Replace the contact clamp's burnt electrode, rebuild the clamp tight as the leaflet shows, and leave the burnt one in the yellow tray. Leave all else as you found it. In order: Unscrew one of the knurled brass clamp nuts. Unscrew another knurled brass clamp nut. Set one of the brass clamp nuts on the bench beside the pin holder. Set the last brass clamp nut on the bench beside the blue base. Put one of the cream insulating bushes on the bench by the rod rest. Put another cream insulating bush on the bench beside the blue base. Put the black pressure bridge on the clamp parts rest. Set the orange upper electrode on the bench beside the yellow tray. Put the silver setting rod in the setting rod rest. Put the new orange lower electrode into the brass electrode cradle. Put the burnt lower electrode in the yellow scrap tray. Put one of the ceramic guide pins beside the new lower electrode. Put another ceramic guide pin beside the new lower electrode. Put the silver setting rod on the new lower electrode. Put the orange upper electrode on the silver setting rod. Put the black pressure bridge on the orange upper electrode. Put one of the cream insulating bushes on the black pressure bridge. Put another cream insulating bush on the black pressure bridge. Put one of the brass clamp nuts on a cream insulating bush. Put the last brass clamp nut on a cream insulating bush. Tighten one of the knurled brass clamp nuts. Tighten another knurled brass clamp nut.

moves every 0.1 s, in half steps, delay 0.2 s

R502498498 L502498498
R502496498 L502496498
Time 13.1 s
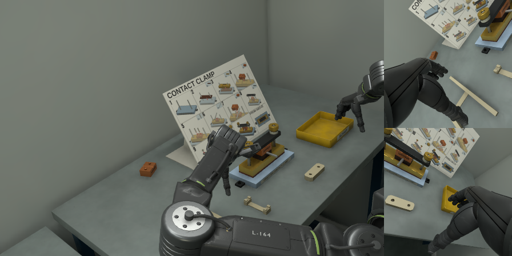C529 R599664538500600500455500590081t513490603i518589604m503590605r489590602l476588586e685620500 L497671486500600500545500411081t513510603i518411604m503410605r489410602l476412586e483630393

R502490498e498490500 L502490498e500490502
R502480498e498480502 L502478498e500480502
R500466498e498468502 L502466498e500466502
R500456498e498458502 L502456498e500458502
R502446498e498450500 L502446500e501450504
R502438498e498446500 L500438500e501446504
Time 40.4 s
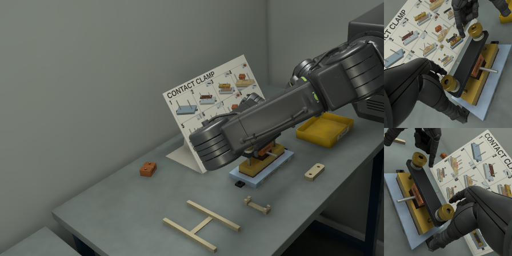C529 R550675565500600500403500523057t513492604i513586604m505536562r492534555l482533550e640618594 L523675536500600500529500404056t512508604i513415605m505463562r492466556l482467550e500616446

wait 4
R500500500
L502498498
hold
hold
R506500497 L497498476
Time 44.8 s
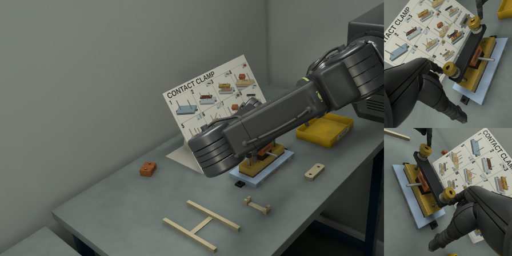C529 R560675567500600500403500523055t513492604i513582606m505536562r492534555l482533550e650616594 L523675526500600500529500404059t512508604i508408602m505463562r492466556l482467550e500614436

R466498473i500505498e453512497 L555500514i504510504
R480500460i504508498e461516493 L550504537i505506502
R500500456e477516493 L517500546i503500500
R516500453i506501500 L488498542i502495499
R531500461i505498502 L467498525i500494499
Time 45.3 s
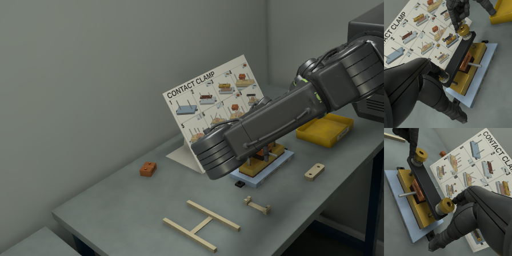C529 R553675564500600500403500524059t513492604i510590603m505536562r492534555l482533550e642618594 L531675530500600500529500404053t512508604i513421606m505463562r492466556l482467550e501618442

R541500476i504495503 L459496508i499494499
R544500498i501494502 L458496490i497495498
R540502514i500494502 L462498477i497499499
R529502532i496496501 L473500465
R516502544 L490500459i496506502
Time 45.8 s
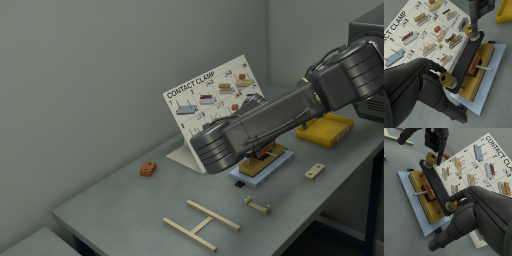C529 R560674560499600500403499523055t513492604i518584606m505536562r492534555l482533550e647618593 L523674532500600500528500404060t512508604i515408603m505463562r492466556l482467550e500616441

R494498541i496503499 L510500458i497509503
R474498532i497504498 L527500462i498511504e503496479
R459498512i498505498 L541500476i502510504
R455498494 L548500493
R453498482i500506498 L549500517i504503501
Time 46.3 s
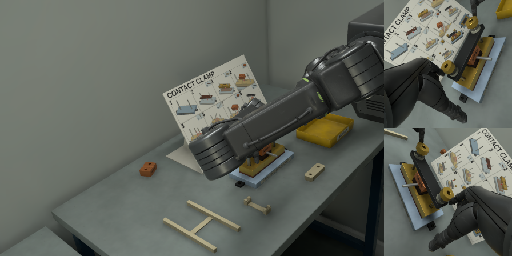C529 R558675568500600500403500523055t513492604i511582606m505536562r492534555l482533550e648615594 L524674525500600500529501404055t512508604i509416605m505463562r492466556l482467550e500614435

R456500476i503506498 L535500533i503500500
R471500480i503505499 L510498541i501496499
R486498486i502504499 L485498538i500495499
Ri501502500 L468498529i499495499
Ri500499500 L460498516i499497499
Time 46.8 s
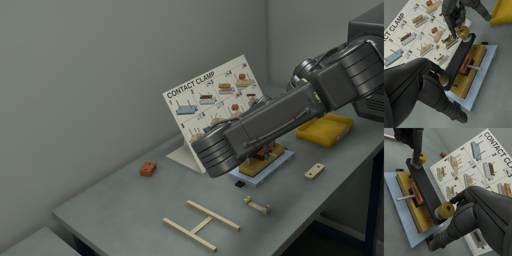C529 R550675565500600500403500523058t513492604i513588604m505536562r492534555l482533550e640618593 L530675531500600500528500404055t512508604i513416605m505463562r492466556l482467550e501618443

L466498515
L476498516
L488498514
hold
Li500499500
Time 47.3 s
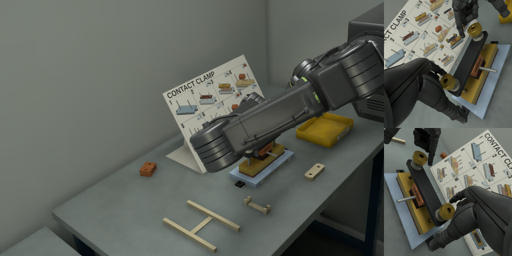C529 R550675564500600500403500523057t513492604i513587604m505536562r492534555l482533550e640618593 L523674536500600500529500404056t512508604i513414605m505463562r492466556l482467550e500616445

hold
hold
hold
R494500503500508498500t500506500i500492499 L499500506496538501500t500495499i500506499
R486502504499516494500t500506499i500491497e471502498 L498502514492578499500t500494499e477444525
R482502505497522492500t500506498i500492495 L497502519492606499500t500494497i500506497
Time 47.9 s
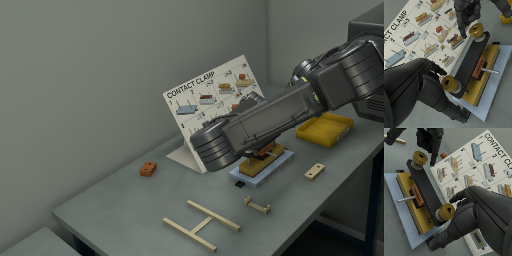C529 R550675565500600500403500523057t513492604i513587604m505536562r492534555l482533550e640619593 L523674536500600500527500404056t512507604i513414605m505463562r492466556l482467550e500616446

R484504504497522490500t500505494i500495494 L495500519492612501500t500494494i500505494
R488504504497522492500t500504494i500496494 L494500517494614503500i500505494
R492504503497522492500t500504495i500496494 L496500513494614503500t500495494i500504494
R498504500497524492500t500505493i500496494 L501502508494616503500t500495493i500504494
R500504500497524492500t500506493i500496495 L505502503494616503500t500495493i500504494
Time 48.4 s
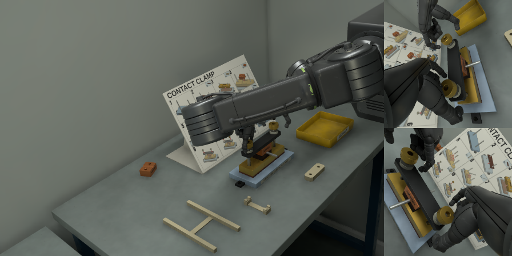C529 R547676566506600497408507538040t513502599i513574597m505536562r492534555l482533550e633620592 L522676540495600493452492412041t513497599i513425599m505463562r492466556l482467550e496604457

R502504498497524492500i500495497 L506504501497616505500t500495495i500504495
R502504498497522492500t500504497i500495499 L506504499497610507500t500495497i500505497
Rt500505498i500495500 L504502499499578504500t500495499i500505499
Rt500505499i500495500 L504500497499542504500i501505500
R502500498500502498500i500495500 L502498498t501495500i501505500
